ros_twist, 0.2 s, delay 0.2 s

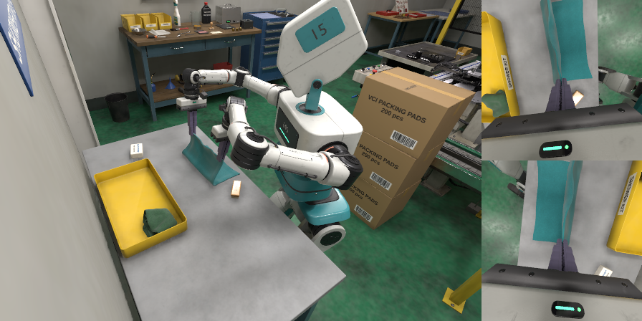R 470 -317 948, 5 18 -98, 90 42 12, 3. L 368 -104 949, 18 -11 -98, -90 -41 -12, 3. Base. Camera 511 767 1636, -20 -76 -62, -98 21 6

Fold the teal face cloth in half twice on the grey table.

right_twist: {linear: {x: -0.039, y: -0.015, z: -0.082}, angular: {x: 0.00, y: 0.00, z: 0.00}}
right_gripper: {position: 0.000}
left_twist: {linear: {x: -0.044, y: -0.015, z: -0.082}, angular: {x: 0.00, y: 0.00, z: 0.00}}
left_gripper: {position: 0.000}
cmd_vel: {linear: {x: 0.000, y: 0.000}, angular: {z: 0.00}}
